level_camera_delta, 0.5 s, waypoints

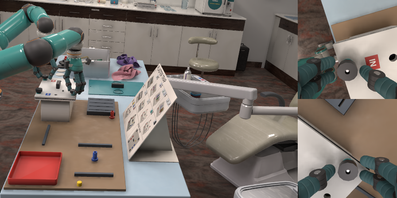R -267 567 1461, 0 100 0, 74 0 -68, 33, tips 0 -25 145, 12 26 146, -12 25 147. L -427 567 1612, -1 100 0, 98 1 -21, 33, tips 0 26 146, 12 -25 147, -12 -25 147. Base. Camera 720, 4 37 93, 99 -10 0

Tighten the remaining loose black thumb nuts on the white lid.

R499500499500375500499t500501500i500498500m500498500 L499500502501375499499t500498500i500502500m500502500
